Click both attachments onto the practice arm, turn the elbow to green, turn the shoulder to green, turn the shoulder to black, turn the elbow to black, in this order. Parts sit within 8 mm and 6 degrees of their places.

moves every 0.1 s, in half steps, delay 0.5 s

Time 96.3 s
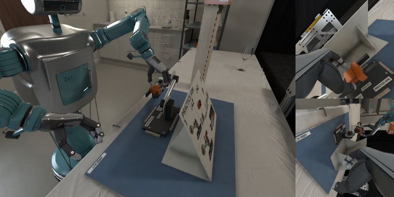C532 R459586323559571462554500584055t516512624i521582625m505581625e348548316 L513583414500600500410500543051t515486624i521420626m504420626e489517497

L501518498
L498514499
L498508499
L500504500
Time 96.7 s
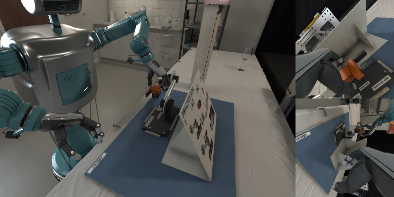C532 R459586323559571462554500584055t516512624i521582625m505581625e348548316 L513587414500600500410500543051t515486624i521420626m504420626e490520496

hold
hold
L500500500t500497500i500503500m500504500
Lt500495500i500505500m500506500
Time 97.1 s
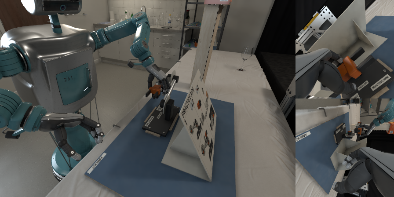C532 R459586323559571462554500584055t516512624i521582625m505581625e348548316 L514591414500600500410500543051t515486624i521420626m504420626e491522495

Li500505500
Lt500496500i500506500m500506500
Lt500496500i500506500m500506500
Lt500496500i500506500m500506500
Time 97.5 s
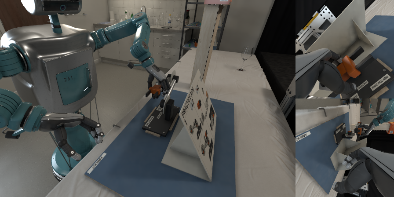C532 R459586323559571462554500584055t516512624i521582625m505581625e348548316 L514592414500600500410500543051t515486624i521420626m504420626e491522495

Lt500496500i500506500m500506500
Lt500496500i500506500m500506500
Lt500501500i500506500m500506500
Li500506500m500501500
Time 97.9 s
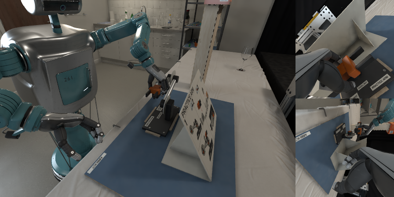C532 R459586323559571462554500584055t516512624i521582625m505581625e348548316 L513592414500600500410500543039t515481624i521427626m504428626e491522495

Lt501488498i500507498m500504498
Lt502476494i499512495m500507496
Lt503468490i499517493m500510496
Lm500510496
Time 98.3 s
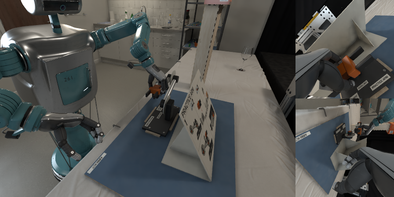C532 R459586323559571462554500584055t516512624i521582625m505581625e348548316 L513592414500600500410500543030t515479625i521434626m504434626e491522495

Li499519494m501511496
hold
Li499519493
hold
L500496500
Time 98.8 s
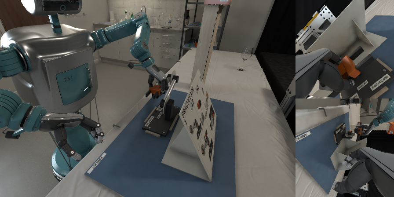C532 R459586323559571462554500584055t516512624i521582625m505581625e348548316 L513592414500600500410500543026t515477624i521436626m504435625e491522495

L500492500497500501500
L502486501494500503500e496490512
L502478501491500504500e496490516
L503472504488500505500
L503468504486500506500
L503466504485500508500
L502464505485500508500
L502466505485500508500
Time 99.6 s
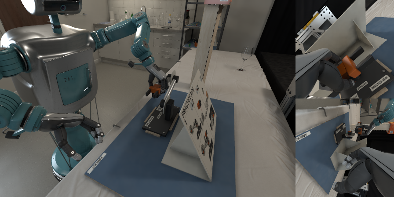C532 R459586323559571462554500584055t516512624i521582625m505581625e348548316 L514591414499600497410500543026t515477624i521436626m505436626e490522496

L502466505483500507500
L503468506486500506500
L503470506486500506500
L503474506487500507500
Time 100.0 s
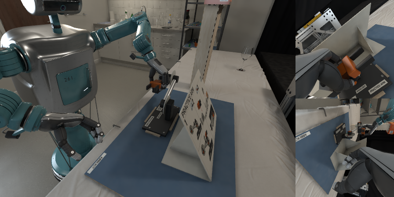C532 R459586323559571462554500584055t516512624i521582625m505581625e348548316 L514585415494599487410500543026t515477624i521436625m505436626e490521502

L502478505488500505500
L502482505492500503500
L501486503
L500492500499500502500
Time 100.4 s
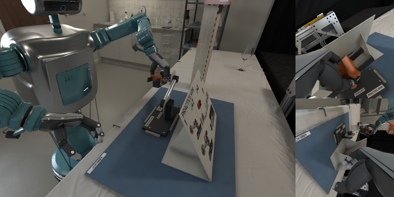C532 R459586323559571462554500584055t516512624i521582625m505581625e348548316 L514578416489597477410500543026t515477624i520436625m505436626e489522510

hold
hold
L500496500497502501500
L500494500
